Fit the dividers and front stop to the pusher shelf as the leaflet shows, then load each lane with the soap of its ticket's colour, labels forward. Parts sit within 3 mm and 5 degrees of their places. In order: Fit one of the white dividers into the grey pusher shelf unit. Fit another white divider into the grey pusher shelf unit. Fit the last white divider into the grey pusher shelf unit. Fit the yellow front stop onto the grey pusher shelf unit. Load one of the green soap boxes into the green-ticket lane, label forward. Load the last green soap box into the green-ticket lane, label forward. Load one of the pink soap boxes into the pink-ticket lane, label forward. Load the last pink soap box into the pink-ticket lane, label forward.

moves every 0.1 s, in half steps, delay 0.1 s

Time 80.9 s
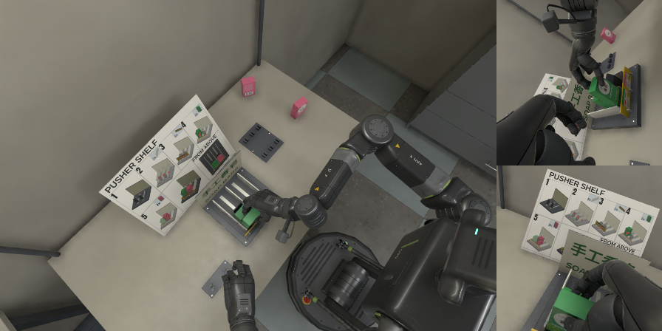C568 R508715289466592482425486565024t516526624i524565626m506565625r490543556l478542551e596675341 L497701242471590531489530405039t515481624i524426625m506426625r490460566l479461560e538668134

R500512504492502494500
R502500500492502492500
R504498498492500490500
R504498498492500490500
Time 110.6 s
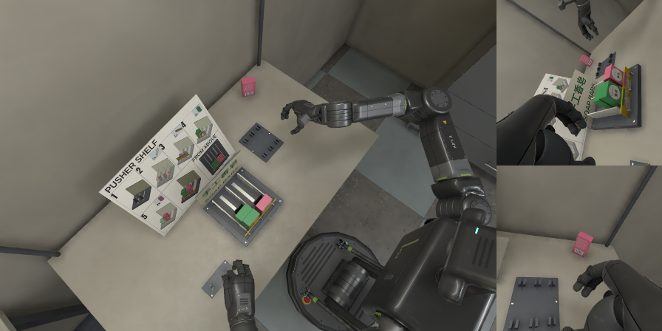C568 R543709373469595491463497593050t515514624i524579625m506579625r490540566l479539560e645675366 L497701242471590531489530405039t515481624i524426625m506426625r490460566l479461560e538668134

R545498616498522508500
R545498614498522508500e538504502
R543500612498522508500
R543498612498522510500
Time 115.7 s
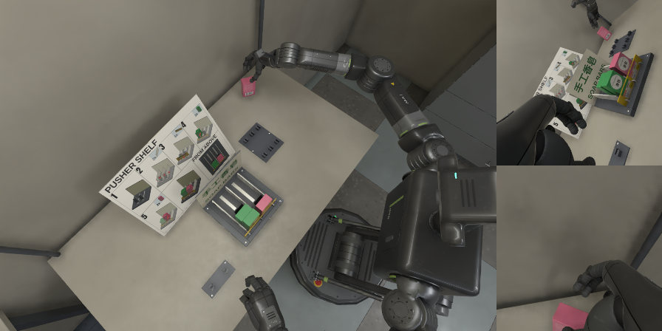C568 R507717433455588485468500595050t515514624i524579625m506579625r490540566l478539560e614683403 L509701232462590520522530407039t515481624i524426625m506426625r490460566l479461560e584668144

R500514500
R498530498500502500500
R498546498
R498546498
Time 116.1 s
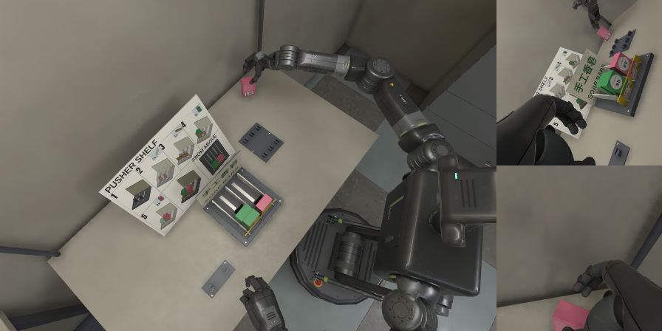C568 R506721433455588486469500595050t515514624i524579625m506579625r490540566l478539560e614684403 L509701232462590520522530407039t515481624i524426625m506426625r490460566l479461560e584668144

R500542500
R502534500
R504520500
R502508500
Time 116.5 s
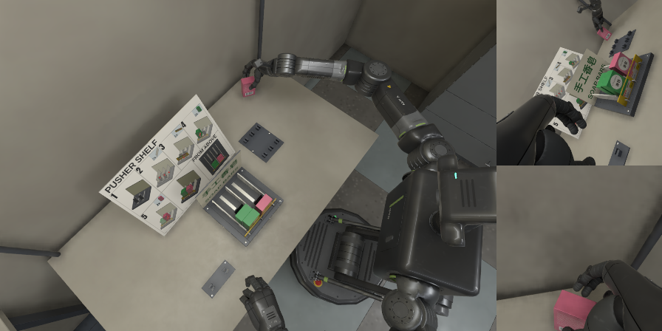C568 R506729433455588486469500595050t515514624i524579625m506579625r490540566l478539560e614688403 L509701232462590520522530407039t515481624i524426625m506426625r490460566l479461560e584668144

hold
hold
hold
Rt500505500i500495500m500495500
hold
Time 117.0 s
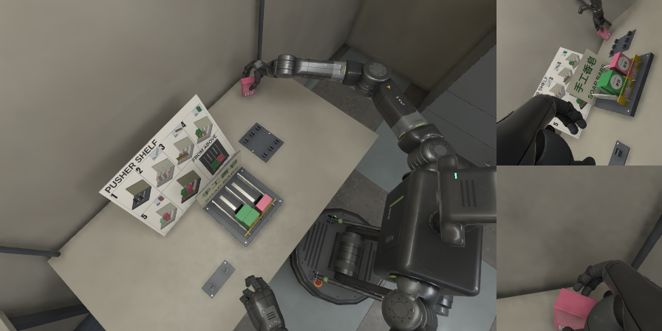C568 R506730433455588486469500595050t515514624i524579625m506579625r490540566l478539560e614688403 L509701232462590520522530407039t515481624i524426625m506426625r490460566l479461560e584668144

Rt500505500i500495500m501495500
Rt500504500i500495500m501495500
Rt500504500i500495500m500495500
Ri500495500m500495500
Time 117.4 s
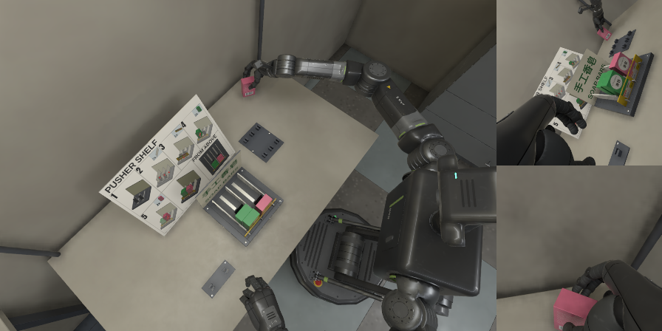C568 R506730433455588486469500595037t515520624i524572625m507573625r490540566l478539560e614688403 L509701232462590520522530407039t515481624i524426625m506426625r490460566l479461560e584668144

Rt500504500i500495500m500495500
Rt500504500i500495500m500495500
Rt500504500i500495500m500495500
Rt500499500i499500500m500497500
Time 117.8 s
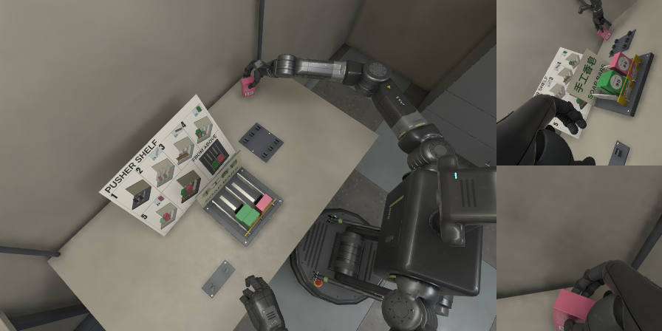C568 R506730433455588486469500595028t515524624i524567625m506567626r490540566l478539560e614688403 L509701232462590520522530407039t515481624i524426625m506426625r490460566l479461560e584668144

Rt501509498i499496499m500496498r500500499l500500499
Rt502519495i499492498m499492497r500500497l501500497
R502484500t502527491i499488496m499489495
R502460498t502525492r500500497l501501497e502478500
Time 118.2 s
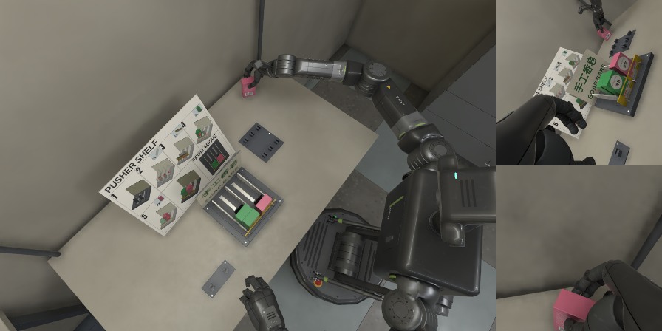C568 R506730433455588486469500595026t515525624i524566625m506566625r490540564l479539558e614688403 L509701232462590520522530407039t515481624i524426625m506426625r490460566l479461560e584668144

R508444486500492500500t502525492i498487496m500487495r500500497l501501497
R518448466500480500500r500500497
R528466446500468500500r500500497l500500498
R530478436500460500500r500500497l500500498
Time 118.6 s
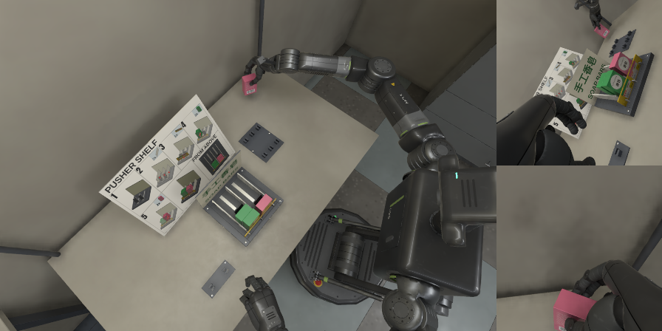C568 R508721429457588482462500592025t515526624i524565625m507565625r490540561l479540555e616685404 L509701232462590520522530407039t515481624i524426625m506426625r490460566l479461560e584667144

R532488430500458500500
R532492428498456500500
R532494428498456500500r500501498l500501498
R532496428498456500500
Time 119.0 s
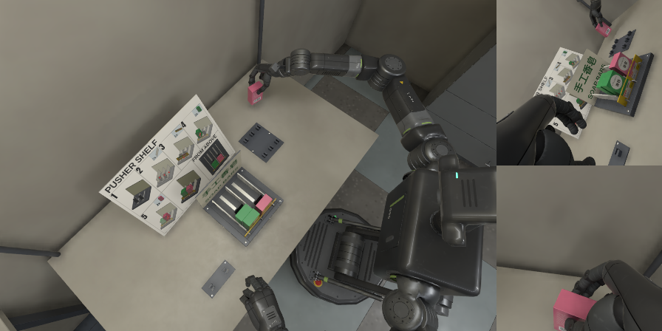C568 R514719416463588471438500579025t515526624i524565625m507565625r491540559l479540553e625685406 L509701232462590520522530407039t515481624i524426625m506426625r490460566l479461560e584668144

R532498428500458500500
R532498428500458500500r499501499l500501499
R532496428500458500500
R532498428498456500500
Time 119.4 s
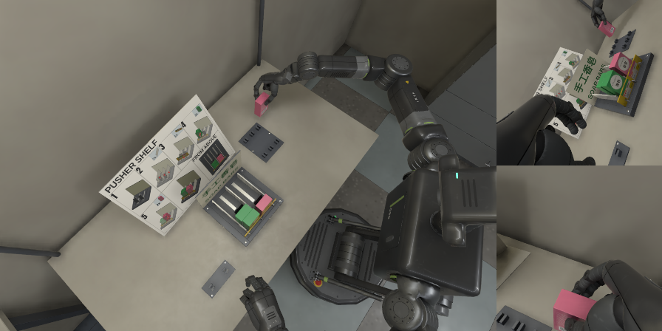C568 R520719402472589463419500559025t515526624i524565625m507565625r490541557l478541551e631686407 L509701232462590520522530407039t515481624i524426625m506426625r490460566l479461560e584668144

R530496428498456500500r500502499e516498502
R530498428498458500500
R530496428498458500500
R530498426498458500500
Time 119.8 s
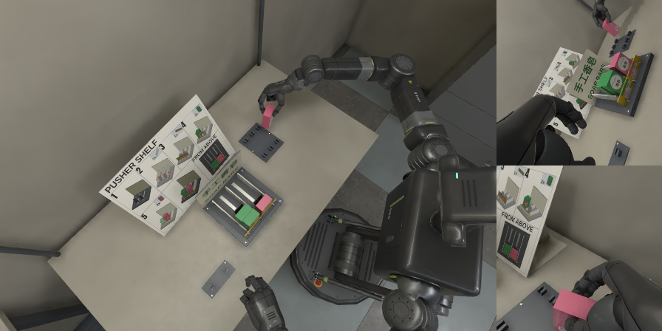C568 R526719388484588456406500534025t515526624i524565625m507565625r490543556l478541551e635686408 L509701232462590520522530407039t515481624i524426625m506426625r490460566l479461560e584668144

R530498428500456500500
R530498426500456500500
R530496426500456500500
R532496426498458500500
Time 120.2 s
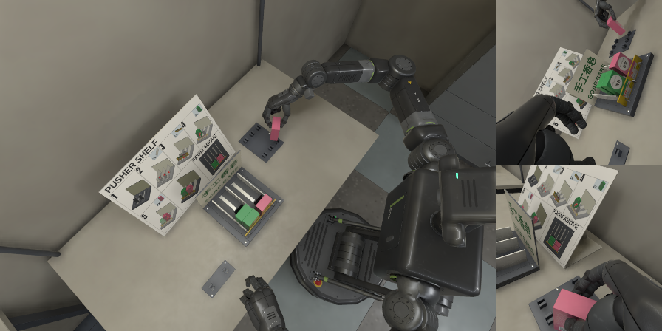C568 R532719374497588453400500506025t515526624i524565625m507565625r490543556l478541551e635687408 L509701232462590520522530407039t515481624i524426625m506426625r490460566l479461560e584668144

R530496426498458500500
R530498426498458500500
R530498424500456500500e474500496
R530498424500458500500e472498496
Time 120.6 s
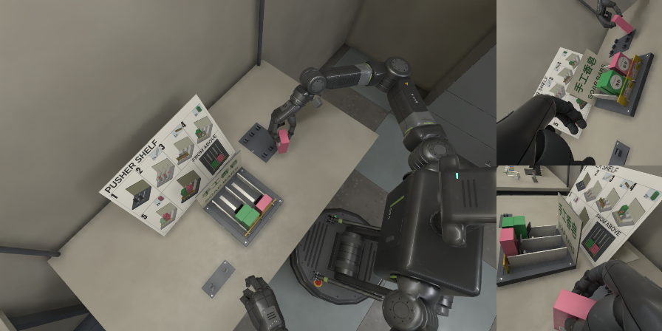C568 R538719360510588453402500479025t515526624i524565625m507565625r490543556l478541551e632689407 L509701232462590520522530407039t515481624i524426625m506426625r490460566l479461560e584668144

R530496426500458500500
R532498426498458498500
R530496426498458500500
R530498426500458500500
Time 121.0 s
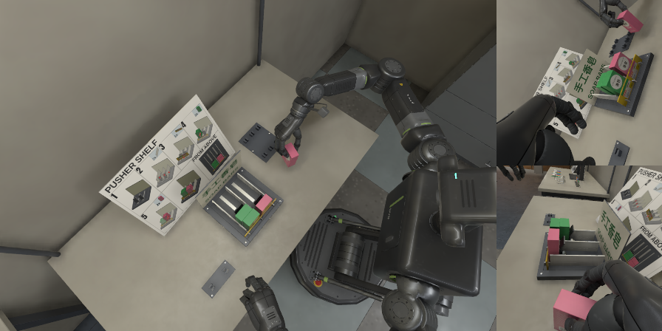C568 R544719346523588458412500452025t515526624i524565625m507565625r490543556l478541551e626689407 L509701232462590520522530407039t515481624i524426625m506426625r490460566l479461560e584668144

R532498424500458500500
R532496424500458500500
R528506436498464500500
R520520454498472500500
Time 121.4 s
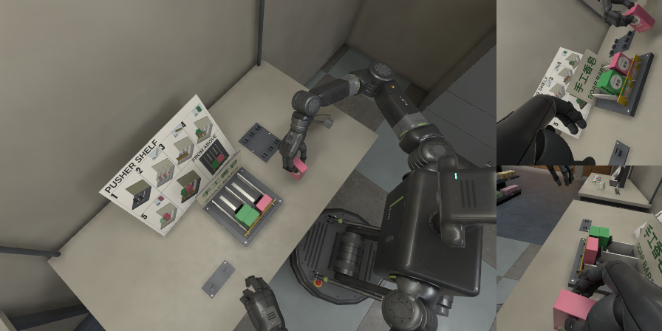C568 R550719332533588466428500430025t515526624i524565625m507565625r490543556l478541551e618690404 L509701232462590520522530407039t515481624i524426625m506426625r490460566l479461560e584668144

R512526476500484500500
R506516490500494500500e494502498
R502504498
hold
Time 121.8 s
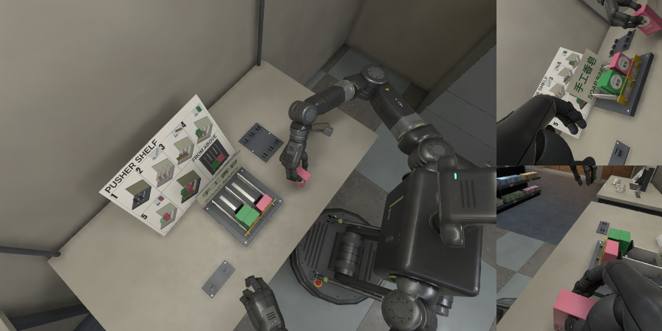C568 R552723327536588469436500423025t515526624i524565625m507565625r490543556l478541551e614693402 L509701232462590520522530407039t515481624i524426625m506426625r490460566l479461560e584668144

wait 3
R500500504
Rt504525492
hold
hold
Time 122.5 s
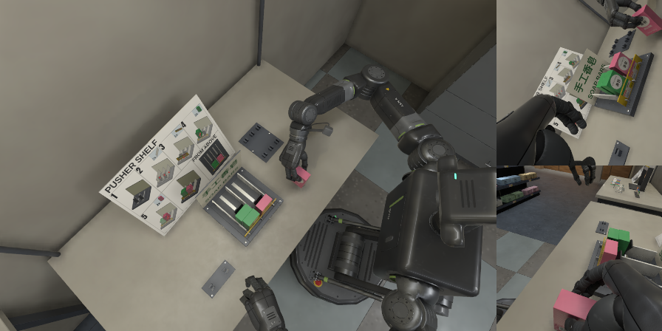C568 R552723327536588469435500424025t515526624i524565625m507565625r490543556l478541551e614692403 L509701232462590520522530407039t515481624i524426625m506426625r490460566l479461560e584668144

R500514498500498500500
R500530498
R500538498500498500500
R500530500
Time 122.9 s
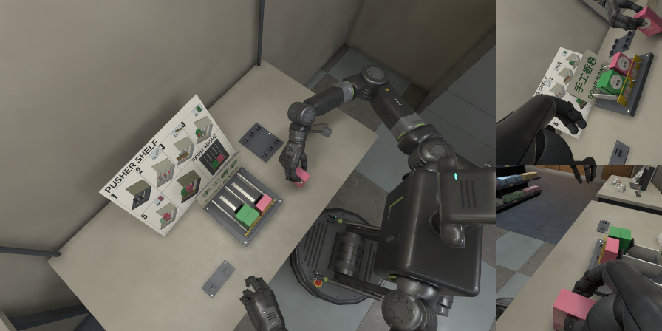C568 R552726327537588469436500423025t516526624i524565625m507565625r490543556l478541551e613694402 L509701232462590520522530407039t515481624i524426625m506426625r490460566l479461560e584668144

R500516500
hold
hold
hold
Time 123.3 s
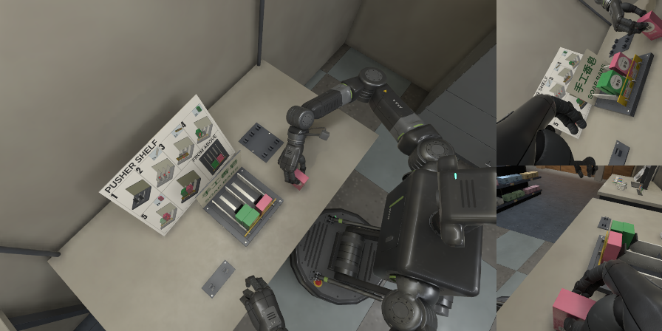C568 R552730327537588469436499423025t516526624i524565625m507565625r490543556l478541551e613695402 L509701232462590520522530407039t515481624i524426625m506426625r490460566l479461560e584668144

R502502502t501520495i499491498m499491497 L512502530496508496500t500503500i500497500m500497500
R502504502t500507499i500497499m500497499 L526506558492518494500t500505500i500495500m500495500
Rt500499500i500501500m500501500 L534510578490524490500m500495500
R502502500t500499500i500501500m500501500 L532508576492522490500e386648541
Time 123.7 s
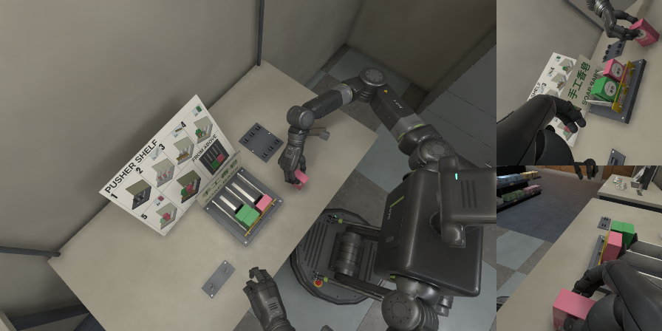C568 R552730327536588469436499423026t516525624i524566625m507565625r490543556l478541551e613695402 L512702239466592519516526405046t515484624i524423625m506423625r490460566l479461560e579672145

R502494500t500498500i500502500m500502500 L532508578492522490500e378646567
R502464500t500498500i500502500m500502500 L540506590488526490500e374614595
R502436506502500504500t500495500i500506500m500507500r500499501l500499501 L548508606486530488500e373584615
R502420524506506514500t499490500i500511500m500512500r500499502 L553510614486534488500
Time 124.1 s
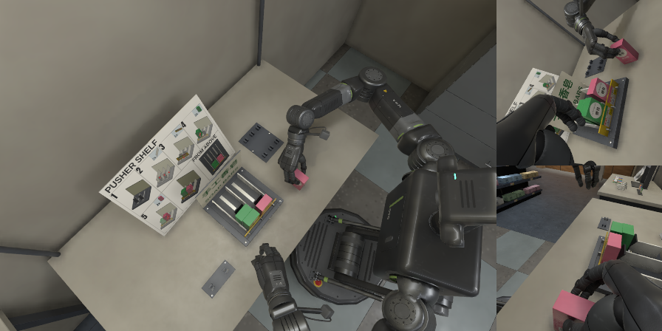C568 R552727327537588469436500423031t516522624i524568625m507568625r490543556l478541551e613695402 L519704254475595518502519402049t515485624i524421625m506421625r490460566l479461560e557697156

R504428544512512524500t499492500r500498506l500499504 L551512614486534486500
R504436558516516532500r500499504l500499504 L553512612486534486500
R504444560520518534500m499502500r500499503l501499506 L553510614486532486500
R502448560520518536500r500498503 L553512612486532488500
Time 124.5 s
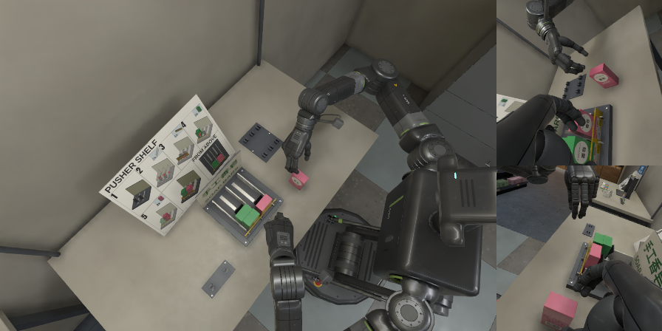C568 R551714335520595475431495428050t515514624i524579625m507579625r490541561l478540555e620688405 L529707275488598513482511402049t515485624i524421625m506421625r490460566l479461560e536706180

R500450560520518536500r500498503l501499504 L551512612488534488500
R498452560520516536500r500499503l500500502e564480512 L550512610488534488500
R496456560520518536500t500501500e562482508 L551512612488534486500
R488464558520518536500r500501501l500500501e556488506 L551512612486532486500
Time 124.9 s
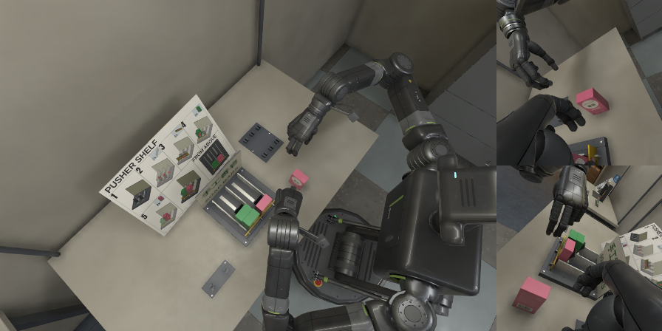C568 R550705347495599487425487435051t515514624i524579625m506579625r490539564l479539559e632684408 L538710297498600505462504408049t515485624i524421625m506421625r490460566l479461560e526706206

R480474556518518536500r500501501 L550512610488532486500
R468486554520518536500r500501501 L550514610488532486500
R462492552520516534500r500501501 L546516604490532488500
R462498544518514530500 L536522580492524492500
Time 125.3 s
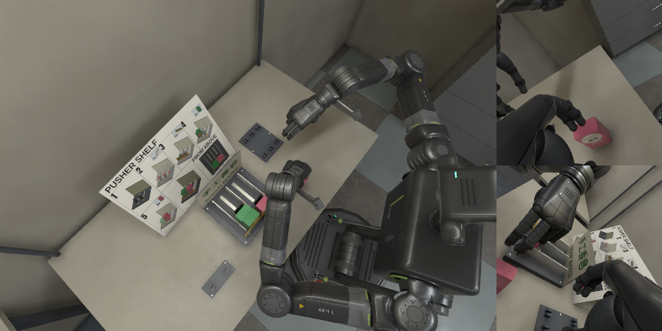C568 R544701359471596501422477442050t515514624i524579625m506579625r490540565l479539560e641683408 L548713318508600495443501418049t515485624i524421625m506421625r490460566l479461560e525705233

R472498532512510524500 L524526550494516494500
R484498514508506514500 L512518522
hold
R500498498
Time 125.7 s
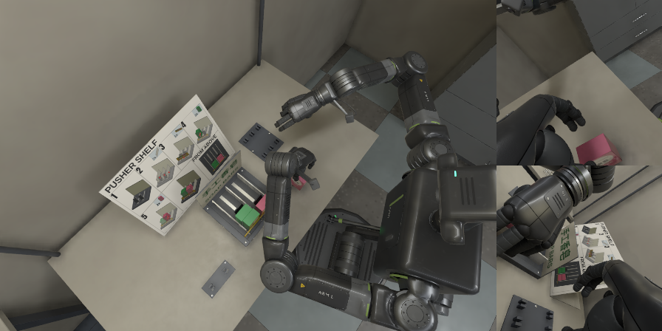C568 R539701365459591510422471445050t515514624i524579625m506579625r490540566l479539560e643684408 L552717327511599490435500424049t515485624i524421625m506421625r490460566l479461560e528704247

hold
hold
hold
hold
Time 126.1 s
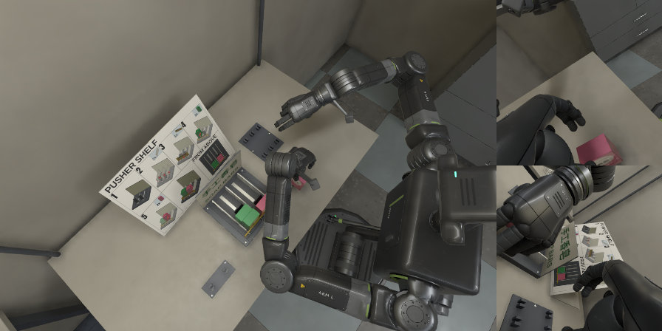C568 R539701366459590511422471445050t515514624i524579625m506579625r490540566l479539560e644684408 L552717327511599491435500424049t515485624i524421625m506421625r490460566l479461560e528704247

R500498494 L500498496
hold
hold
hold
L502520494500504500500
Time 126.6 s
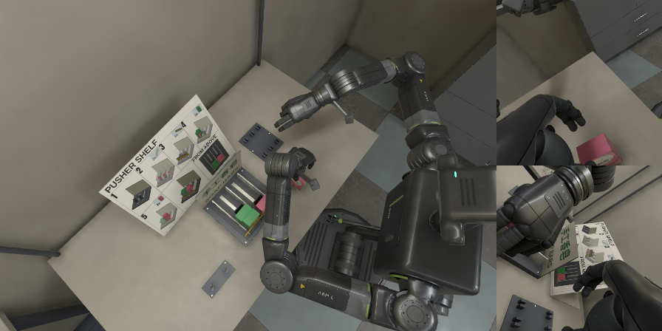C568 R539701365459591511422471445050t515514624i524579625m506579625r490540566l479539560e643684408 L552717327511599491435500424049t515485624i524421625m506421625r490460566l479461560e528705247

L504544494500506500500
L504558494
L502552496
L500532496
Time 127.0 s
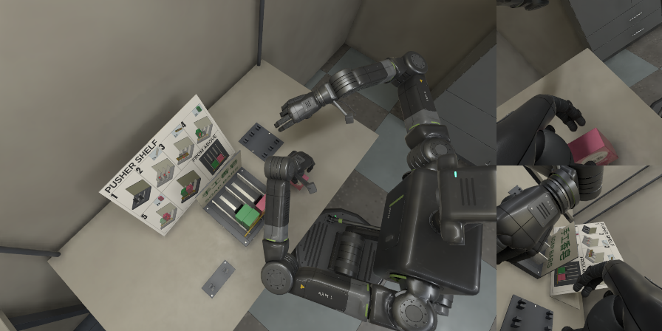C568 R539701365459591511422471445050t515514624i524579625m506579625r490540566l479539560e643684408 L553725327511599490433500426049t515485624i524421625m506421625r490460566l479461560e529709246

hold
hold
hold
Lt500494500i500505500m500505500
hold
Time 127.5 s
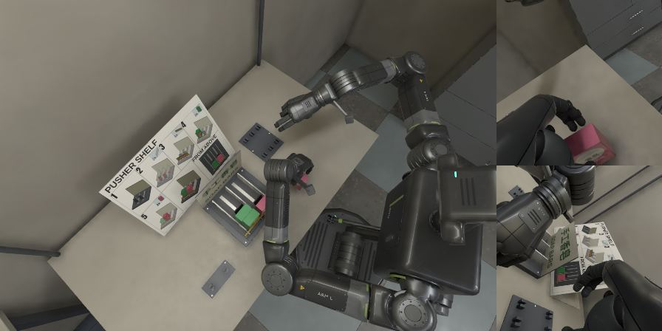C568 R539701365459590511422471445050t515514624i524579625m506579625r490540566l479539560e643684408 L553728326510599490433500426049t515485624i524421625m506421625r490460566l479461560e529711244

Li500505500m500505500
Lt500496500i500505500m500505500
Li500505500m500505500
Lt500497500i500505500m500505500
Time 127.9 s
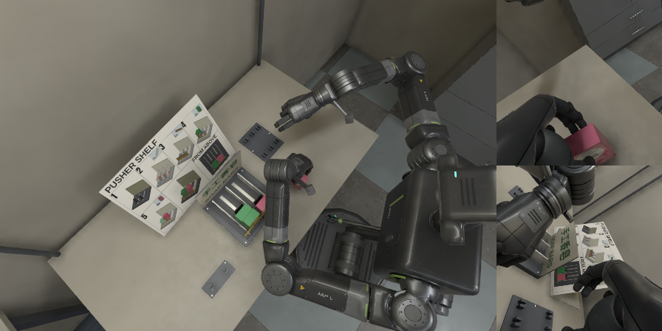C568 R539701365459590511422471445050t515514624i524579625m506579625r490540566l479539560e643684408 L552728326510599490433500426036t515479624i524428625m506428625r490460566l479461560e529711244

Lt500497500i500505500m500505500
Lt500497500i500505500m500505500
Lt500497500i500505500m500505500
Lt500501500i500501500m500505500
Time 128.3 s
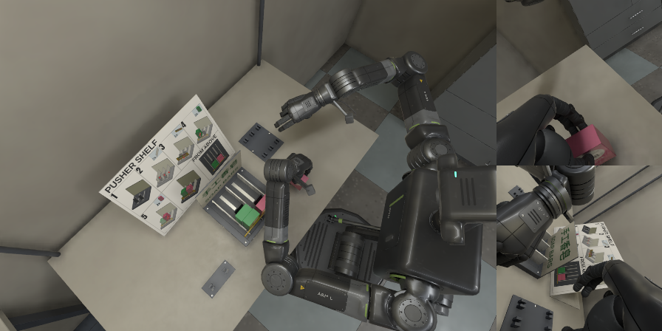C568 R539701365459590511422471445050t515514624i524579625m506579625r490540566l479539560e643684408 L552728326510599490433500426028t515477624i524433626m506433625r490460566l479461560e529711244

Lt501488497i499506498m500505498r500500498l500500499
Lt503474492i498512496m499510495r500500497l500500497
L500488494502498500500t504463486i497517494m499515493
L500464490502494500500m499515493r500500497
